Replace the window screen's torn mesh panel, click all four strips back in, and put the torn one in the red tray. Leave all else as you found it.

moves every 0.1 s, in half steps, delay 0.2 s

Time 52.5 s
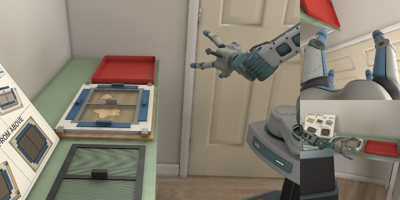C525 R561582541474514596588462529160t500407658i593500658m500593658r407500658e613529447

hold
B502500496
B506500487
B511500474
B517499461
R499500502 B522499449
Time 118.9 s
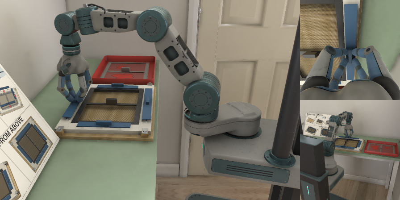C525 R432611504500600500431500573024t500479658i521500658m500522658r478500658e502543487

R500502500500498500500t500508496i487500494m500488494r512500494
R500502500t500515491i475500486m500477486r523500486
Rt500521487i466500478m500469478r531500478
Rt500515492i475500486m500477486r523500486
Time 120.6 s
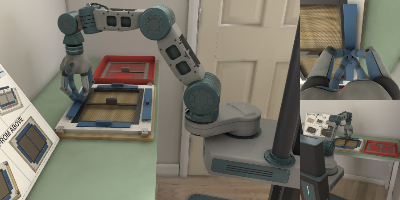C525 R434611504500600500431500573016t500483656i518500657m500518657r483500657e504541486

R498506499
R500508500
R502510501
R500512500m501479488
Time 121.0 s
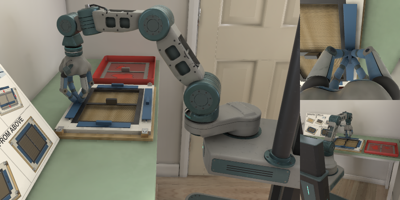C525 R434612504500600500431500573016t500483656i518500657m500518657r483500657e503542486

R500510500m501479488
Rt500514493i475500486m501476486r524500486
Rt500516491i472500483m501474483r526500483
Rt500518490i469500480m501471481r529500481
Rm501471481
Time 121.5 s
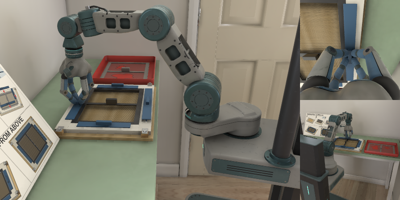C525 R434613504500600500431499573016t500483656i518500656m500517656r483500656e503542486

Ri470500481m501471481
R500504500m501471481
R500500500m501471481
R500496500m502471481
Rt500516492i473500484m502474484r526500484
Rt500513493i477500486m502478487r522500487
Rt500515492i474500484m502475485r525500485
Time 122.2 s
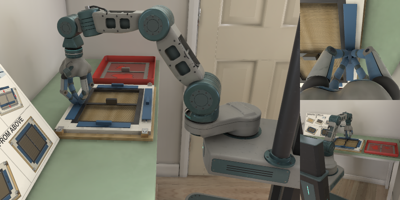C525 R434613504500600500431500573016t500483656i518500656m500518656r483500656e503542486

Rt500517491i471500482m502472483r528500483
Rt500514493i476500486m501477487r523500487
R502498501t500505498i492500496m501492496r508500496
Rt500499500i501500500m500501500r499500500
Rt500497500i503500500m500503500r497500500
R500498500t500495500i505500500m500505500r495500500
R500484500t500491500i508500500m500508500r491500500
R503466500t500491501i509500500m500509500r491500500
R518450499501500508500t500495501i505500501m500505501r494500501
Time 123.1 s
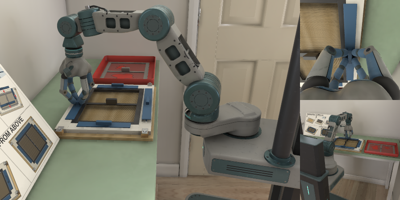C525 R434613504500600500431500573023t500479656i521500657m500521657r479500657e503542486

R538446500505500517500r498500501
R575452498507500526500
R604468498510500533500i499500500r501500500
R621480496510500529500
